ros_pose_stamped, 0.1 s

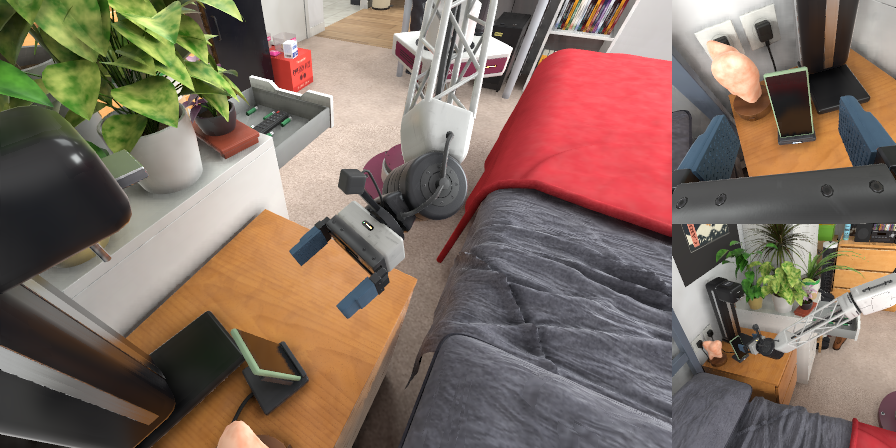R 938 -654 186, 41 -87 -28, -91 -42 0, 94. Camera 1154 -680 527, -66 14 -74, 23 97 -2
pose: {position: {x: 0.9379, y: -0.6541, z: 0.1861}, orientation: {x: 0.675, y: -0.430, z: 0.506, w: 0.323}}
gripper: {position: 0.0936}

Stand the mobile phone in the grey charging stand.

pose: {position: {x: 0.9289, y: -0.6357, z: 0.2141}, orientation: {x: 0.675, y: -0.430, z: 0.505, w: 0.323}}
